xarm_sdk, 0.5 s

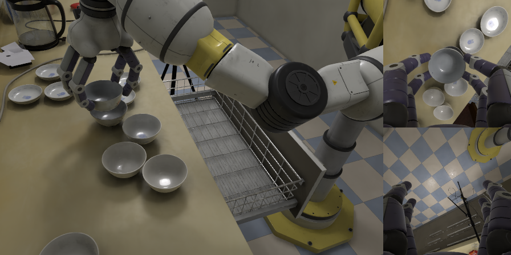R 334 -647 1174, 0 0 -100, 0 100 0, 202, tips 29 -117 235, 29 116 235, -29 116 235, -29 -116 235. L 901 568 1014, 14 -6 -99, -53 -85 -2, 91, tips 30 58 234, 29 -59 234, -29 -57 234, -29 56 234. Camera 525 1184 1492, 13 -74 -66, -97 -24 7
right.set_servo_cartesian([334.1, -647.0, 1174.0, 180.0, 0.0, 180.0])
right.set_gripper_position(850)
right.move_thumb(29.5, -116.6, 234.7)
right.move_index(29.5, 116.4, 234.7)
right.move_middle(-29.5, 116.4, 234.7)
right.move_ring(-29.5, -116.4, 234.7)
left.set_servo_cartesian([900.6, 567.8, 1014.2, -178.7, -8.6, -32.3])
left.set_gripper_position(383)
left.move_thumb(29.6, 57.7, 234.3)
left.move_index(29.5, -58.9, 234.3)
left.move_middle(-29.5, -57.0, 234.2)
left.move_ring(-29.5, 56.1, 234.3)

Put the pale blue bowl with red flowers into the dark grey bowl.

right.set_servo_cartesian([333.8, -647.3, 1174.1, 180.0, 0.0, 180.0])
left.set_servo_cartesian([898.0, 554.3, 1014.4, -180.2, -8.7, -35.5])
left.set_gripper_position(322)
left.move_thumb(29.5, 47.1, 232.7)
left.move_index(29.5, -42.2, 232.5)
left.move_middle(-29.5, -40.3, 231.7)
left.move_ring(-29.5, 40.0, 232.2)
